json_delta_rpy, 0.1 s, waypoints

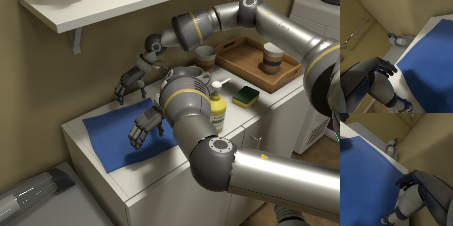R 770 -325 69, 2 1 -100, 86 51 2, 70, tips 13 -2 105, 18 81 106, 3 81 105, -10 82 102, -24 82 89. L 686 -126 83, 0 0 -100, -87 -49 0, 70, tips 13 2 105, 18 -80 105, 3 -81 105, -10 -82 102, -24 -81 89. Camera 557 488 696, 8 -76 -64, -100 -10 -1

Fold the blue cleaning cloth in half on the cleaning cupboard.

{"right": {"position": {"x": 28.3, "y": 13.2, "z": -13.7}, "rotation": {"roll": 0.2, "pitch": -0.4, "yaw": -0.5}, "thumb": {"thumb_x": 0.1, "thumb_y": -0.3, "thumb_z": 0.0}, "index": {"index_x": 0.0, "index_y": -0.6, "index_z": -0.6}, "middle": {"middle_x": 0.0, "middle_y": 0.7, "middle_z": 0.0}, "ring": {"ring_x": 0.0, "ring_y": -0.2, "ring_z": 0.0}, "little": {"little_x": 0.1, "little_y": 0.0, "little_z": 0.3}}, "left": {"position": {"x": 13.7, "y": -15.7, "z": -22.7}, "rotation": {"roll": 0.0, "pitch": -0.1, "yaw": 1.2}, "thumb": {"thumb_x": 0.1, "thumb_y": 0.3, "thumb_z": 0.0}, "index": {"index_x": 0.0, "index_y": -0.2, "index_z": 0.0}, "middle": {"middle_x": 0.0, "middle_y": -0.6, "middle_z": 0.0}, "ring": {"ring_x": 0.0, "ring_y": 0.2, "ring_z": 0.0}, "little": {"little_x": -0.1, "little_y": -0.7, "little_z": 0.2}}}
